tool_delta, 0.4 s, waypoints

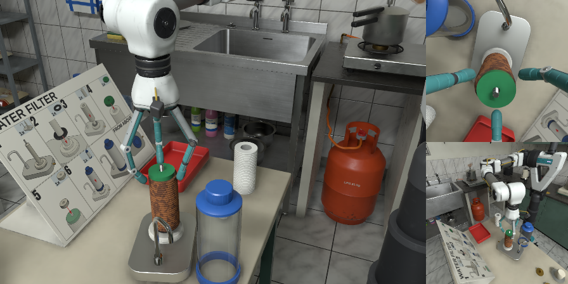R -101 431 645, 0 100 0, -94 0 35, 65, tips 0 -39 200, 34 19 199, -34 19 199. Camera 618, 0 49 87, 100 0 0

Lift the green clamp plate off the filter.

R500500499501500500486t500509500i493497500m507497500
